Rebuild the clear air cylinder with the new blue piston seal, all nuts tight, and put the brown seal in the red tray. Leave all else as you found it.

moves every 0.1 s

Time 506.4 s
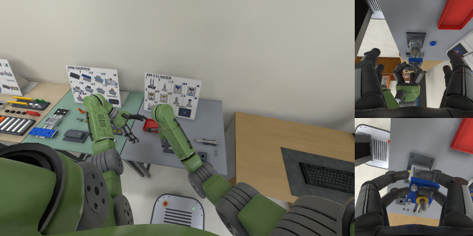C554 R486669335500600500489500599015t518485630i518515630m482515630r482484630e527631274 L447657345564576490515500599127t518574647i518426647m482426647r482574647e440612282

hold
Rr500505500
Rt500503500i500495500m500500501r500505500
Rt500503500i500495500m500501500r500502500
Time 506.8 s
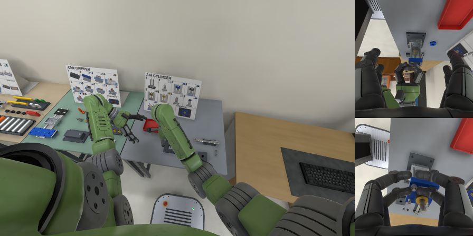C554 R486669335500600500489500599004t518490630i518510630m482512631r482488631e527631274 L447657345564576490515500599127t518574647i518426647m482426647r482574647e440611282

Rt500503500i500495500r500499500
Rt500504500i500495500r500499500
Rt500504500i500497500m500499500
Rt500501499i500497498m500496498r500504498
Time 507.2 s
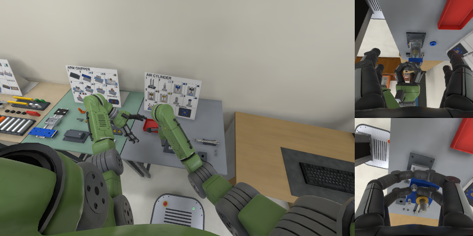C554 R486669335500600500489500599000t518493631i518506631m482513631r482488631e527631274 L447657345564576490515500599127t518574647i518426647m482426647r482574647e440612282

Rt500501497i500495496m500494497r500506497
Rt500502497i500494496m500494497r500507497
Rt500503498i500494497m500494497r500507497
R501499497500490500500t500504499i500494497m500493497r500508497
R502499494500471500500t500504498i500493496m500492496r500509496
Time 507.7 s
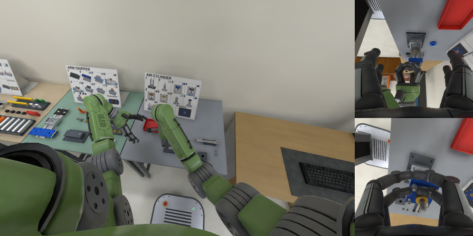C554 R486669335500600500488500599000t518493630i518505630m482512630r482488630e527631274 L447657345564576490515500599127t518574647i518426647m482426647r482574647e440612282

R504499493500457500500t500505498m500491496
R505500492500452500500t500505497i500492495m500490495r500510495
R506500493500451500500i500491495m500489494r500511494
R507500494500451500500t500506496i500490494
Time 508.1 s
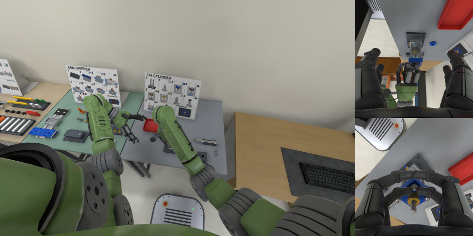C554 R487669332500600500428500569000t518493630i518505630m482512631r482489631e528632271 L447657345564576490515500599127t518574647i518426647m482426647r482574647e440612282

R506500496500462500500m500488493r500512493
R503500497500480500500t500507496i500489494m500487493r500513493
Rt500507495i500488493m500486492r500514492
Rt500508495i500488492m500485491r500515491
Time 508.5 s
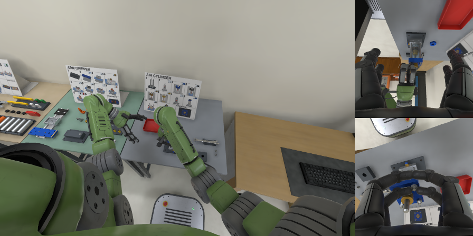C554 R488669331499600500408499540000t518493630i518504630m482512631r482489631e529632270 L447657345564576490515500599127t518574647i518426647m482426647r482574647e440612282

Ri500487492
R501499499t500509494i500487491m500484490r500516490
Ri500486491m500483490r500517490
R501498499t500510494i500485490m500482489r500518489
Rt500510493i500484489r500518488
R501498499t500511493m500481488r500519488
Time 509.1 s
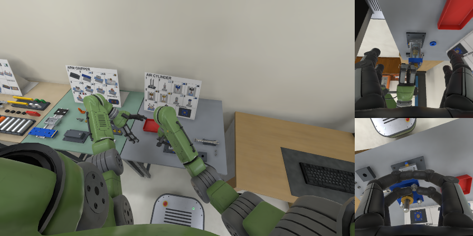C554 R488669331500600500408500540000t518494630i518504630m482512631r482489631e529631270 L447657345564576490515500599127t518574647i518426647m482426647r482574647e440612282

R501498499t500511492i500483488m500480487r500520487
Ri500482487m500479486r500521486
R501498498t500512492
Rt500512491i500481486m500478485r500522485
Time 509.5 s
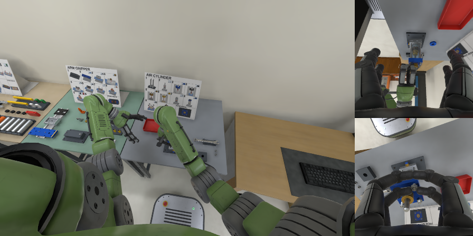C554 R489668331500600500408500540000t518494630i518504630m482512631r482489631e529631270 L447657345564576490515500599127t518574647i518426647m482426647r482574647e440612282

Ri500481485m500477484r500523484
Rt500513491i500480485
Rt500514490i500479484m500476483r500524483
Ri500479483r500524482
R501499499t500514489i500478482m500475481r500525481
R501498499t500515489m500474481r500526481
R501496499t500515488i500477481m500474480r500526480
R501496499m500473480r500527480
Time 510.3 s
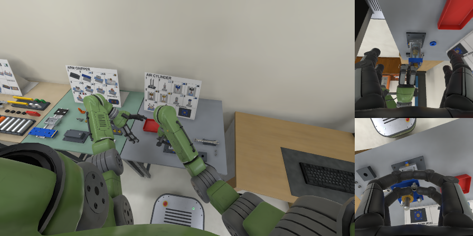C554 R488667331499600500408499540000t518494629i518504630m482512631r482489631e529631270 L447657345564576490515500599127t518574647i518426647m482426647r482574647e440612282

R501496499t500516488i500476480m500472479r500527479
R501495499t500516487i500475479m500472478r500528478
R501494499i500475478m500471477r500529477
R501494498t500517486i500474477r500529476
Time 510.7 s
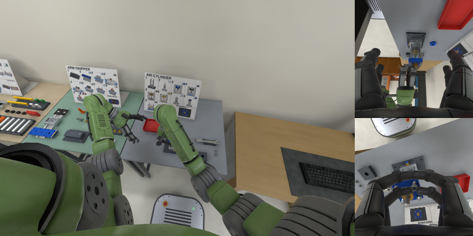C554 R489666331500600500408500540000t518494629i518504629m482512631r482489631e529630271 L447657345564576490515500599127t518574647i518426647m482426647r482574647e440612282

R502493498m500470476r500530476
R502492496t500518485i500473476m500470475r500530475
R506492490500498500500m500469474r500531474
R511494480500496500500i500472475
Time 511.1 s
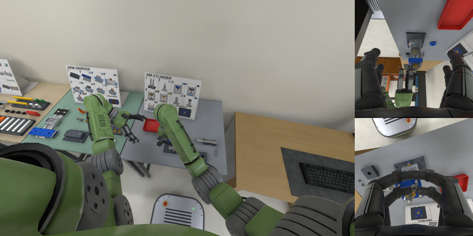C554 R489663330499600500408499539000t518495629i518504629m482512631r482489631e530629269 L447657345564576490515500599127t518574647i518426647m482426647r482574647e440611282

R518496475500494500500
R523500473500494500500
R529504478500494499500
R535507485499493499500
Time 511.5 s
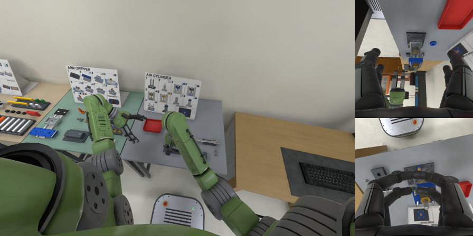C554 R498663320499600501405499531000t518495629i518504629m482512631r482489631e537629259 L447657345564576490515500599127t518574647i518426647m482426647r482574647e440611282

R538508492499493499500
R540509495500494500500
R541510495500494500500
R541509494500494499500
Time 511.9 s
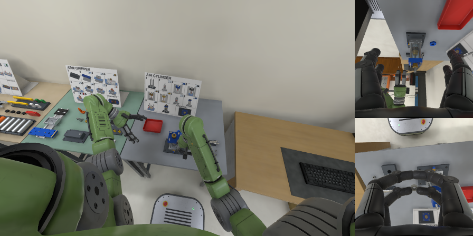C554 R514666317499600500402499522000t518495629i518504629m482512631r482489631e545631251 L447657345564576490515500599127t518574647i518426647m482426647r482574647e440612282

R540509494500495499500
R539511495500496499500
R538515496500497499500
R536519498500498499500
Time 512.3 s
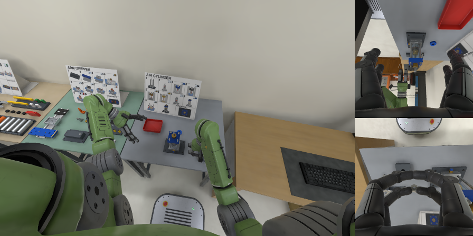C554 R532672316499600500401499516000t518495629i518504629m482512631r482489631e549634245 L447657346564576490515500599127t518574647i518426647m482426647r482574647e440612282

R536521499
R535521499
R535521498500500500500
R535521498
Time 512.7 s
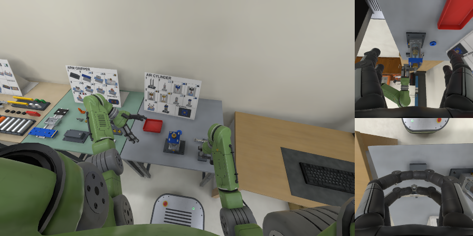C554 R546681315499600500401499515000t518495629i518504629m482512631r482489631e551637241 L447657345564576490515500599127t518574647i518426647m482426647r482574647e440612282

R535522498
R534522499
R531523499
R526526499
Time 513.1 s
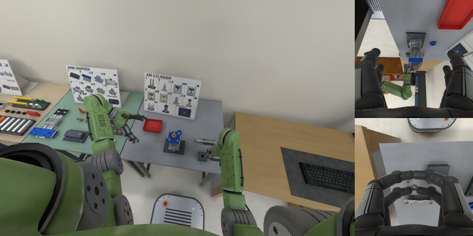C554 R558690315499600500401499515000t518495629i518504629m482512631r482489631e552639240 L447657346564576490515500599127t518574647i518426647m482426647r482574647e440612282

R518529499
R509532499
R503529499
R501521498
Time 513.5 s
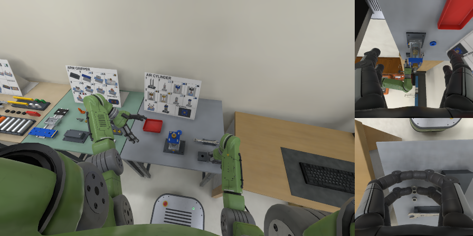C554 R563703315499600499401499515000t518495629i518504629m482512631r482489631e552642239 L447657345564576490515500599127t518574647i518426647m482426647r482574647e440612282

R500511499
R500505499
hold
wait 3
R500501498
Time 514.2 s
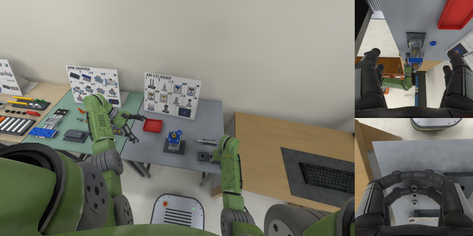C554 R563706315500600500401500515000t518495629i518504629m482512631r482489631e552642239 L447657346564576490515500599127t518574647i518426647m482426647r482574647e440612282

R500502498
R500502499
R501502499
R501502499
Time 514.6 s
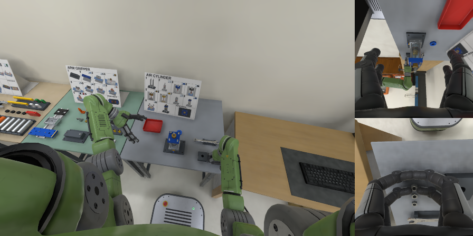C554 R563706315500600500401500515000t518495629i518504629m482512631r482489631e552642239 L447657346564576490515500599127t518574647i518426647m482426647r482574647e440612282

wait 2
Rt500516487i500475478m500471477r500529477
Rt500507494i500488490m500482488r500517488
Rt500495500i500505499m500497497r500502497
Rt500490502i500512502m500503500r500496500
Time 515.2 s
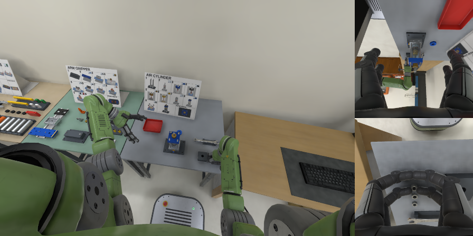C554 R563707315500600500401500515000t518492629i518506629m482512630r482488630e552642239 L447657346564576490515500599127t518574647i518426647m482426647r482574647e440612282

Rt500491502i500511502m500504500r500495500
Rm500505501r500495501
R500499499t500498500m500502500r500498500
hold
hold
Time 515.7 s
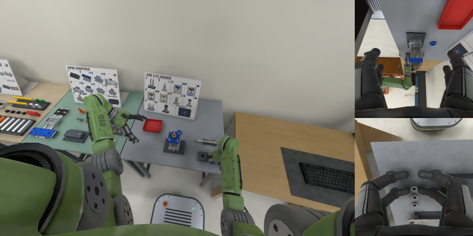C554 R563707315500600500401500515015t518484631i518515631m482516630r482484630e552642239 L447657346564576490515500599127t518574647i518426647m482426647r482574647e440612282

hold
R500496499
R500491499
R500483500500499500500
R498478501500497500500
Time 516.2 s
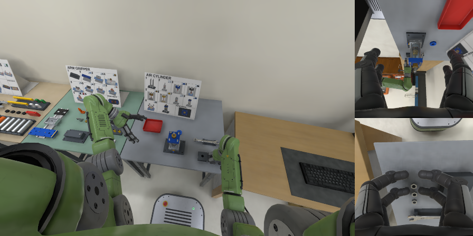C554 R563703315500600500401500515015t518484631i518515631m482516630r482484630e552642238 L447657345564576490515500599127t518574647i518426647m482426647r482574647e440612282

R496475504500493500500
R494477506500489500500
R492481509500485500500
R490484511500482500500
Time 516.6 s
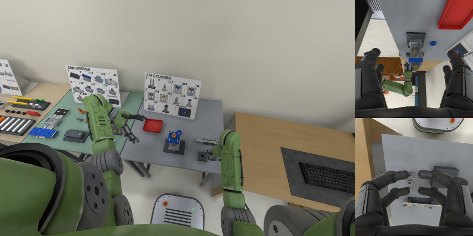C554 R561694318500600500400500500015t518484631i518515631m482516630r482484630e552640241 L447657346564576490515500599127t518574647i518426647m482426647r482574647e440612282

R489486512500480500500
R490486512500480500500
R490486511500480500500
R489486510500481500500
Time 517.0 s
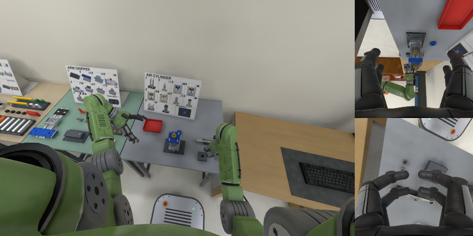C554 R557689322500600500403500475015t518484631i518515631m482516630r482484630e552638246 L447657345564576490515500599127t518574647i518426647m482426647r482574647e440612282

R489486510500481500500
R489485511500480500500
R489486511500480500500
R489486511500480500500
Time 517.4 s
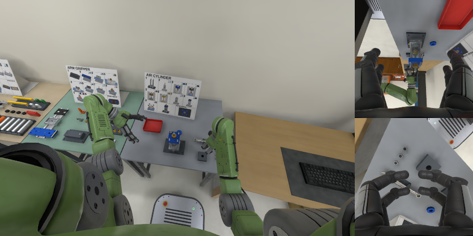C554 R552683328500600500416500446015t518484631i518515631m482516630r482484630e551636252 L447657345564576490515500599127t518574647i518426647m482426647r482574647e440612282

R489485510500481500500
R489485510500481501500
R490486510500481500500
R489486510500480500500
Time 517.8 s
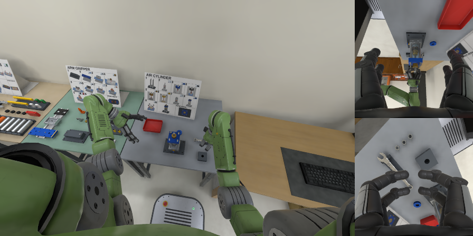C554 R547678332500600500432500427015t518484631i518515631m482516630r482484630e551632257 L447657345564576490515500599127t518574647i518426647m482426647r482574647e440612282

R489486510500480500500
R489486510500480500500
R489485511500481500500
R490485511500481501500
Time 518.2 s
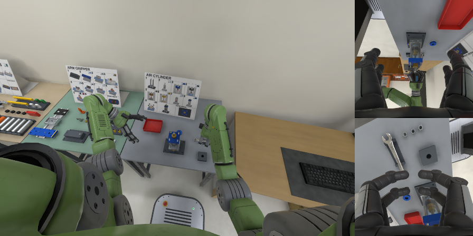C554 R542671337501600500458500409015t518484631i518515631m482516630r482484630e549628263 L447657345564576490515500599127t518574647i518426647m482426647r482574647e440612282

R489485511500481501500
R489486511501480500500
R489486510501480500500
R489487509500480500500
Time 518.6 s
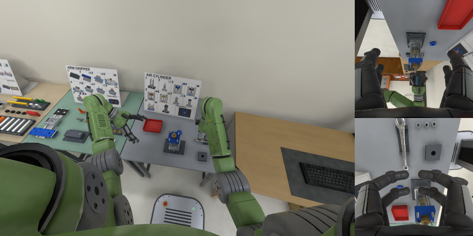C554 R537666342500600500486500401015t518484631i518515631m482516630r482484630e547623268 L447657345564576490515500599127t518574647i518426647m482426647r482574647e440611282

R488488510500481500500
R487491509500481500500
R485493508501481501500
R484496507501481501500
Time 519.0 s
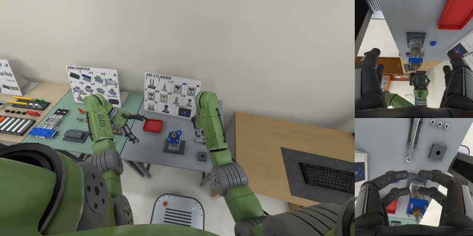C554 R533662346501600500510500401015t518484631i518515631m482516630r482484630e545619273 L447657345564576490515500599127t518574647i518426647m482426647r482574647e440611282

R484498506500480500500
R484498507500480500500
R484498507500481500500
R484498507501481500500
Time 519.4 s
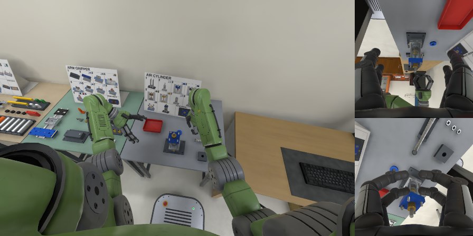C554 R525661350501600500541499409015t518484631i518515631m482516630r482484630e542616277 L447657345564576490515500599127t518574647i518426647m482426647r482574647e440611282

R484498506501480501500
R485498506501480501500
R484497506500481500500
R485497506500481500500
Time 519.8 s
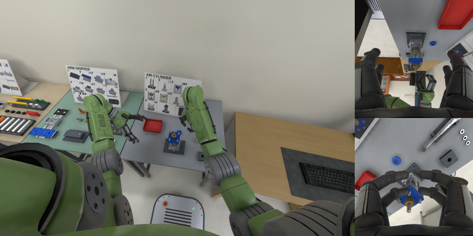C554 R518661353501600500565500424015t518484631i518515631m482516630r482484630e539614280 L447657345564576490515500599127t518574647i518426647m482426647r482574647e440611282

R484498506500480500500
R484498506501480501500
R484498507501481501500
R484498506501481500500
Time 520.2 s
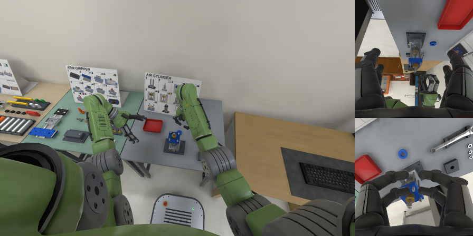C554 R512660356500600500582500442015t518484631i518515631m482516630r482484630e535611284 L447657345564576490515500599127t518574647i518426647m482426647r482574647e440611281

R484498506500481500500
R484498505500480500500
R482500500500480501500
R480502495501481501500
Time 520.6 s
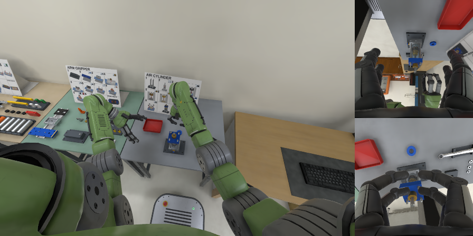C554 R505660358501600500595499468015t518484631i518515631m482516630r482484630e532608287 L447657345564576490515500599127t518574647i518426647m482426647r482574647e440611281

R479505489501481501500
R478508484501482500500
R481510483500485500500
R485511486500489500500
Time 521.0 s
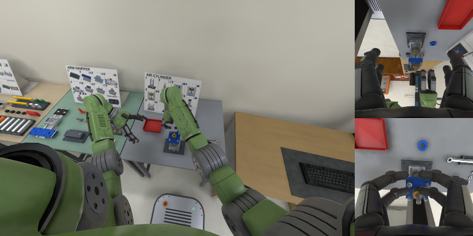C554 R495663353500600500600500496015t518484631i518515631m482516630r482484630e528609284 L447657345564576490515500599127t518574647i518426647m482426647r482574647e440611281

R492510492500493501500
R496508495
R500504498500499500500
hold
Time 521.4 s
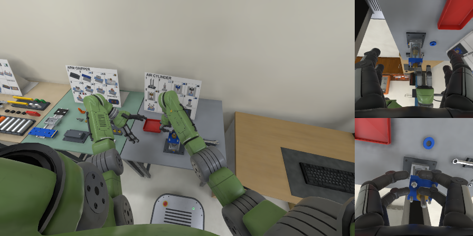C554 R492667351500600500600500502015t518484631i518515631m482516630r482484630e527611283 L447657345564576490515500599127t518574647i518426647m482426647r482574647e440612281

R501499499
hold
hold
R501501499500502500500
R501503499500504500500
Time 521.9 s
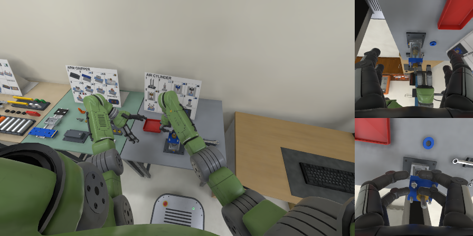C554 R492667352501600500600499501015t518484631i518515631m482516630r482484630e527611283 L447657345564576490515500599127t518574647i518426647m482426647r482574647e440611282

R501504499501505501500
R502504499501505501500
R502504498500505500500
R502503498500505500500
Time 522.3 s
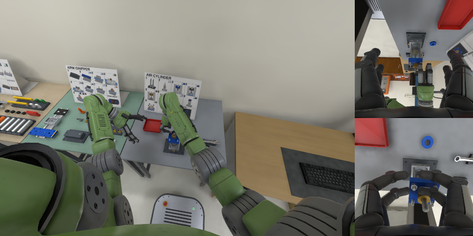C554 R492669352500600500600500494015t518484631i518515631m482516630r482484630e528612283 L447657345564576490515500599127t518574647i518426647m482426647r482574647e440611281

hold
hold
R501500499
hold
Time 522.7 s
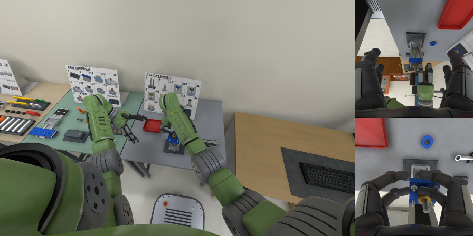C554 R492670352500600501600500492015t518484631i518515631m482516630r482484630e528613282 L447657345564576490515500599127t518574647i518426647m482426647r482574647e440611281

Rt500504500i500497500m500498500r500503500
Rt500506500i500495500m500495500r500505500
Ri500495500
Rt500504500i500495500m500495500r500505500
